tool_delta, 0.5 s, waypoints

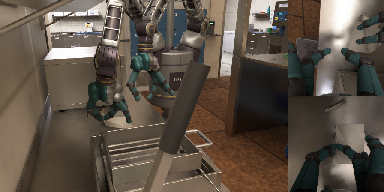R -207 452 1043, -19 89 41, 95 6 31, 0, tips 0 -13 233, 37 125 232, 0 14 236, -37 125 232. L -8 400 1196, -4 99 -10, -89 -9 -45, 40, tips 0 35 232, 37 -159 211, 0 -33 234, -37 -164 207. Camera 525, 0 32 95, 100 1 0

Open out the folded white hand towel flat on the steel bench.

R497497502503502502500t500521489i500500500m500468484r500500500 L476570533509495477501t500501499i500494494m500500500r500500500
